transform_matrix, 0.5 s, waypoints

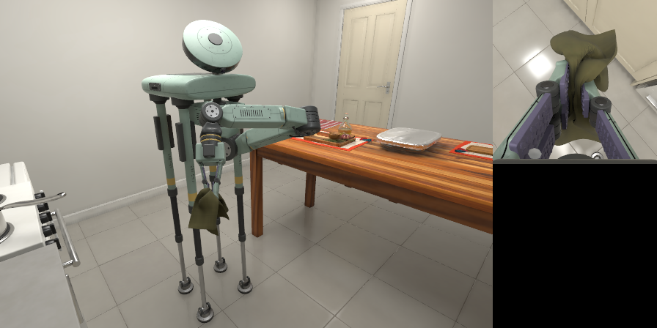R 540 -303 992, 47 -37 -80, -64 -77 -2, 10. Camera 1134 -665 1339, -72 60 -35, 65 76 -3
matrix: 0.613 -0.638 0.466 0.540 -0.520 -0.770 -0.370 -0.303 0.595 -0.016 -0.804 0.992; gripper: 0.010

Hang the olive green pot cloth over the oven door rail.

matrix: 0.348 -0.891 0.293 0.394 -0.691 -0.455 -0.562 -0.433 0.634 -0.006 -0.773 0.960; gripper: 0.006
